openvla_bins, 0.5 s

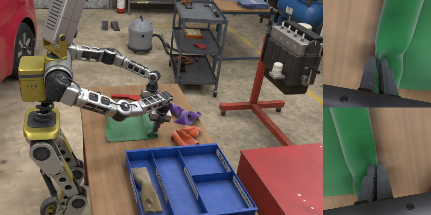R -33 118 2035, -26 79 56, 94 9 31, 3. L -83 15 2210, -20 93 32, -95 -9 -31, 7. Base. Camera 1130, 7 -87 -49

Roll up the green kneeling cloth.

132 129 129 128 129 127 4 132 128 128 129 129 126 18 128 128 128
